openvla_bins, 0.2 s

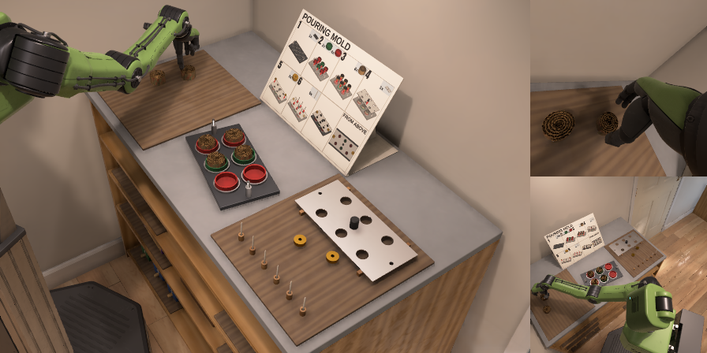R -250 -373 1884, -1 72 69, 22 -67 70, 64, tips 15 7 125, 23 86 125, 6 86 125, -10 40 66. Base. Camera 1120, 1 -72 -69

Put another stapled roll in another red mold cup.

130 133 136 127 130 130 171 128 128 128 128 128 128 128 128 128 128 128 128 128 128 128
